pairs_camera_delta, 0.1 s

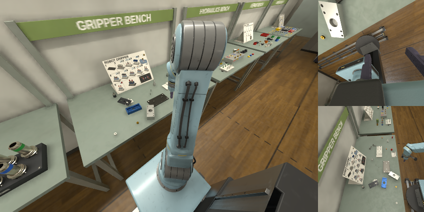R 87 -64 691, 0 69 73, 92 -29 26, 72. Base. Camera 662, 0 -68 -73

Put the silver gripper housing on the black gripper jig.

position x=-50 y=+17 z=+22 rotation rx=+0.5 ry=+4.1 rz=+4.4
